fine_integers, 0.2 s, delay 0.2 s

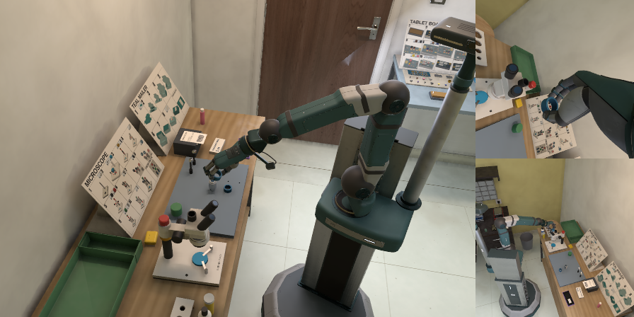R 327 -399 390, -7 -42 -91, 83 -53 18, 26, tips 15 26 124, 24 67 125, 7 67 125. Base. Camera 1155 125 1321, -66 -36 -66, -51 86 4
32652,-39896,39023,24546,12829,-3707,2622,1530,2609,12412,2388,6731,12509,663,6729,12478,0,0,0

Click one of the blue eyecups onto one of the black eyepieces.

39992,-32654,38494,21496,14473,-2934,1154,1761,5099,11535,2172,5370,12118,621,5456,12001,0,0,0
